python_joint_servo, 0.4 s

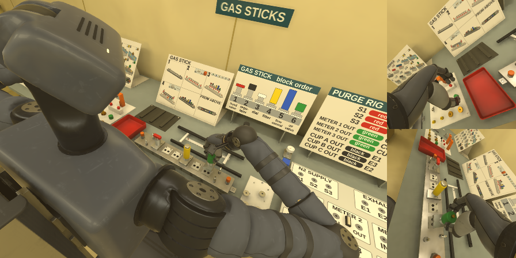R joints 53 61 -54 132 74 -66 7, 407 -142 952, 0 0 -100, 52 85 0, 24, tips 15 27 124, 25 65 125, 6 65 125, -10 42 56, -22 42 51. L joints 79 101 -68 133 78 -65 36, 401 390 1034, 0 0 -100, -100 0 0, 43, tips 15 -18 125, 23 -76 126, 6 -75 125, -10 -40 66, -21 -39 59. Torso joints 677. Base. Camera -71 -277 1520, 68 32 -66, 49 -87 8
right.servo_j([0.925, 1.058, -0.951, 2.310, 1.294, -1.157, 0.116])
right.gripper.move(0.024)
right.move_thumb(0.015, 0.027, 0.124)
right.move_index(0.025, 0.065, 0.125)
right.move_middle(0.006, 0.065, 0.125)
right.move_ring(-0.010, 0.042, 0.056)
right.move_little(-0.022, 0.042, 0.051)
left.servo_j([1.370, 1.770, -1.194, 2.316, 1.362, -1.138, 0.628])
left.gripper.move(0.043)
left.move_thumb(0.015, -0.018, 0.125)
left.move_index(0.023, -0.076, 0.126)
left.move_middle(0.006, -0.075, 0.125)
left.move_ring(-0.010, -0.040, 0.066)
left.move_little(-0.021, -0.039, 0.059)
torso.move(0.677)
base.move(0.000, 0.000, 0.000)

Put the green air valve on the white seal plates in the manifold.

right.servo_j([0.909, 1.080, -0.977, 2.366, 1.257, -1.138, 0.162])
right.gripper.move(0.009)
right.move_thumb(0.018, 0.053, 0.114)
right.move_index(0.022, 0.051, 0.121)
right.move_middle(0.005, 0.053, 0.120)
right.move_ring(-0.011, 0.042, 0.056)
left.servo_j([1.370, 1.774, -1.195, 2.318, 1.360, -1.135, 0.628])
left.move_thumb(0.014, -0.018, 0.125)
left.move_index(0.023, -0.075, 0.126)
base.move(0.000, 0.000, 0.001)
